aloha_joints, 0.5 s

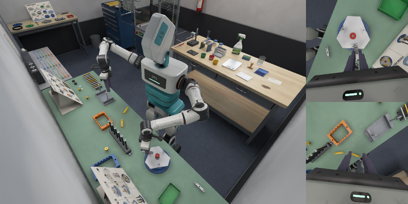R joints 143 64 -123 119 -63 94 106, 354 -295 1110, 0 0 -100, -83 -56 0, 43. L joints 110 41 -116 88 -75 78 -17, 517 249 980, 0 0 -100, 86 51 0, 13. Torso joints 400. Base. Camera 874 599 1935, -54 -45 -71, -64 76 0
[1.912, 0.714, -2.033, 1.535, -1.305, 1.355, -0.299, 0.11, 2.502, 1.112, -2.148, 2.085, -1.104, 1.641, 1.847, 0.34, 0.400, 0.000, 0.000, 0.000]

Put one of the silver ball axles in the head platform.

[1.914, 0.851, -2.064, 1.530, -1.334, 1.355, -0.196, 0.00, 2.502, 1.113, -2.148, 2.084, -1.105, 1.641, 1.846, 0.34, 0.400, 0.000, 0.000, 0.000]
